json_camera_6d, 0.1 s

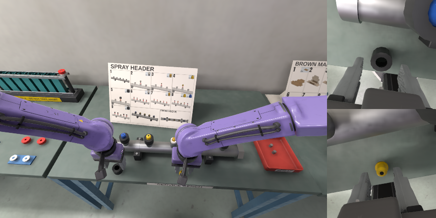R 76 231 574, 0 70 72, 100 6 -6, 38. L -187 215 578, 0 69 72, 100 6 -5, 57. Base. Head 5 46. Camera 621, 0 -69 -72
{"right": {"position": [0.076, 0.231, 0.574], "rotation": [0.083, -0.715, 0.694, 0.997, 0.062, -0.056], "gripper": 0.038}, "left": {"position": [-0.187, 0.215, 0.578], "rotation": [0.077, -0.717, 0.693, 0.997, 0.056, -0.053], "gripper": 0.057}, "base": [0.000, 0.000, 0.000], "head": [0.079, 0.804]}

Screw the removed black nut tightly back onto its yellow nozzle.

{"right": {"position": [0.076, 0.233, 0.575], "rotation": [0.083, -0.715, 0.694, 0.997, 0.062, -0.055], "gripper": 0.038}, "left": {"position": [-0.187, 0.217, 0.580], "rotation": [0.077, -0.717, 0.693, 0.997, 0.056, -0.053], "gripper": 0.057}, "base": [0.000, 0.000, 0.000], "head": [0.079, 0.804]}
